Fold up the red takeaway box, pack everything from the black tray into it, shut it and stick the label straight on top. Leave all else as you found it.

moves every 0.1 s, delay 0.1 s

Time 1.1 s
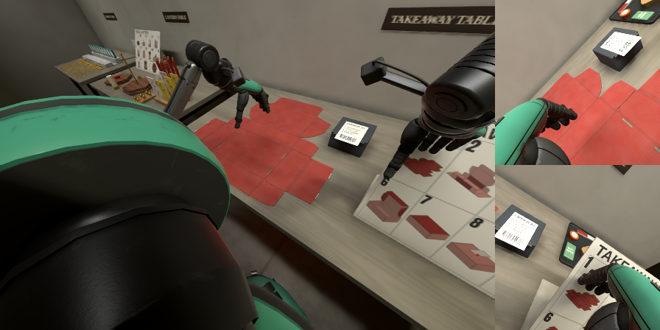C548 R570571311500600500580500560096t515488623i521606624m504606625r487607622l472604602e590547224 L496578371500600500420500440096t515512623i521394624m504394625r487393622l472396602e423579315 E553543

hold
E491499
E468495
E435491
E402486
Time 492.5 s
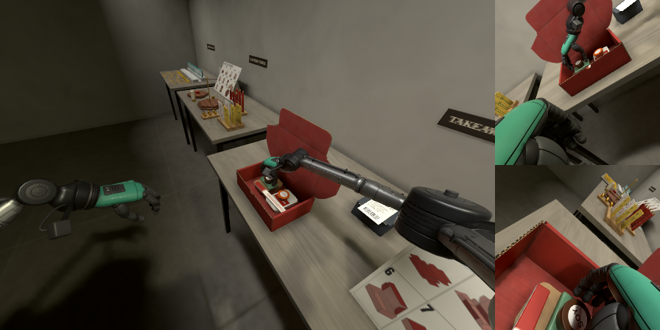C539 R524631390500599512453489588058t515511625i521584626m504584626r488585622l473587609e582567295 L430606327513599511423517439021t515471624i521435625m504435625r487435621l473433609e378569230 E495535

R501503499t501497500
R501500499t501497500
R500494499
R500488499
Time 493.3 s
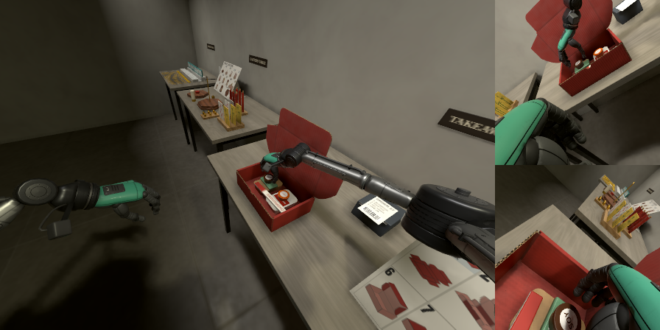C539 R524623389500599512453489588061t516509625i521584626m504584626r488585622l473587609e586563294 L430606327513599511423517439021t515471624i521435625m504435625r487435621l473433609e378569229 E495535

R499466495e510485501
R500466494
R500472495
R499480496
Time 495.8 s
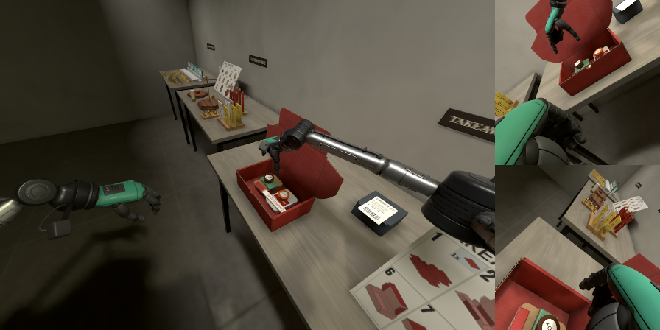C539 R522605384500599511467490594062t515495624i515599626m506544574r490540566l478539560e589558294 L430606327513599511423517439021t515471624i521435625m504435625r487435621l473433609e378569229 E495535

R496500491498518500500t500504500i500499500m500500501r499500500l501500500
R496501491498518500500t500508499i500495499m500500501
R496501491498518501500t500507499i500493499m500500501r500500501l500500501
R498501492498519501500t500509499i500491499e491500504
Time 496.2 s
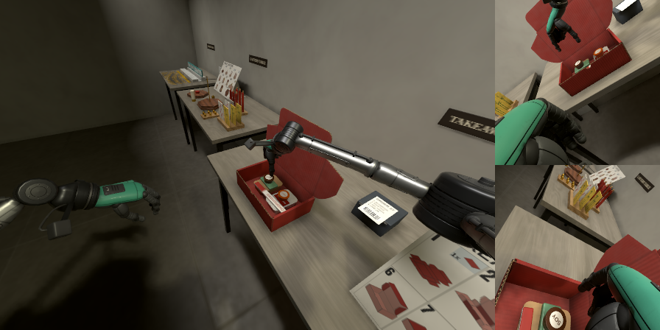C539 R521605380502600508490492599053t515501625i515596626m506544574r490540566l479539559e587559295 L430606327513599511423517439021t515471624i521435625m504435625r487435621l473433609e378569229 E495535

R498501492498519501500t500505500i500489500
R499502493499518500500t500505500i500496500
R499504493499518500500t500505500i500495500
R500504494498518501500i500496500
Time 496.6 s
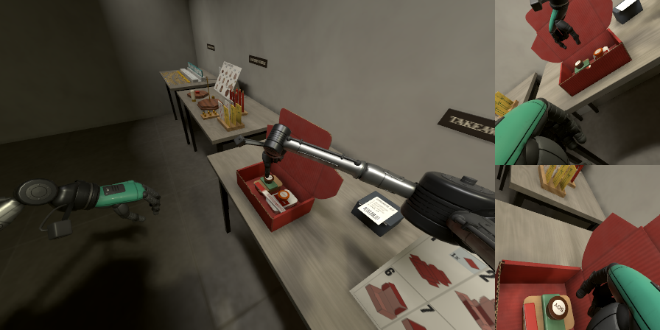C539 R520606377502600505522495598039t515510624i515584626m506544574r490540566l478539560e581561297 L430606327513599511423517439021t515471624i521435625m504435625r487435621l473433609e378569229 E495535

R501504493498518501500t500503500
R502505494499518500500t500503500i500495500
R501506494499518500500t500503500i500495500
R501508494499518501500t500504500i499495500e486502504
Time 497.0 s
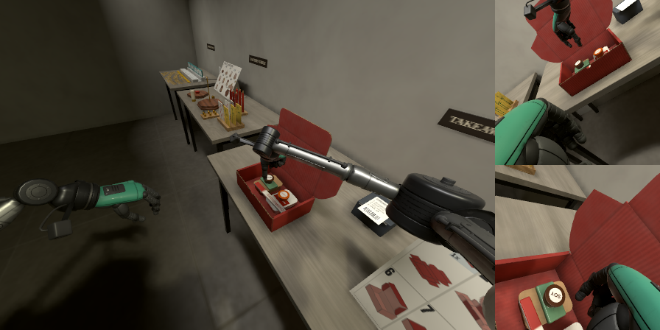C539 R520608374501600503548497588032t515514624i515579626m506544574r490540566l478539560e576563299 L430606327513599511423517439021t515471624i521435625m504435625r487435621l473433609e378569229 E495535

R502509494499519501500t500504500i499495500
R502511495499519501500t500504500i500495500
R501515495499518500500t500504500i500495500
R502520497499517500500t500504500
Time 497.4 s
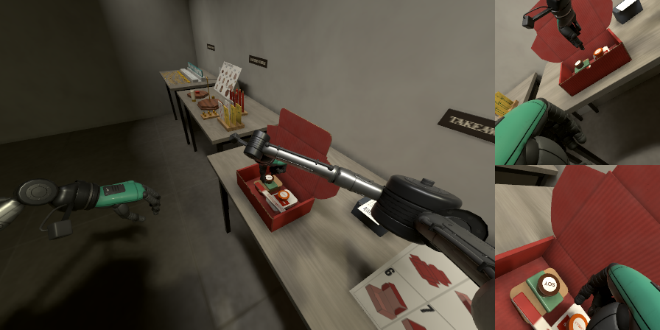C539 R521612371500600501568499573025t515518624i515573626m506544574r490540566l478539560e572564299 L430606327513599511423517439021t515471624i521435625m504435625r487435621l473433609e378570229 E495535

R503525498499516500500t500504500
R503523500500513500500i500495499l501500499
R501517500500509500500i500500499l501500500
R500510500i500501500
